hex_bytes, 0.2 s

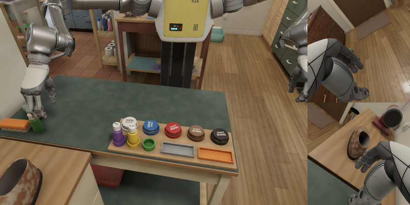R -363 440 516, 0 100 -2, -13 -2 -99, 59, tips 12 13 134, 25 89 135, 7 89 136, -11 44 71. L 552 454 615, 0 100 0, -6 0 100, 42, tips 14 -21 135, 25 -80 135, 7 -80 135, -12 -81 131. Base. Camera 1376, 0 63 78, 100 0 0

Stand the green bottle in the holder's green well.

62D7DC85A80480780D6CE8008008008008008008008008008008008008048007FF80080080096C800800800800800800800800800800800800800800800
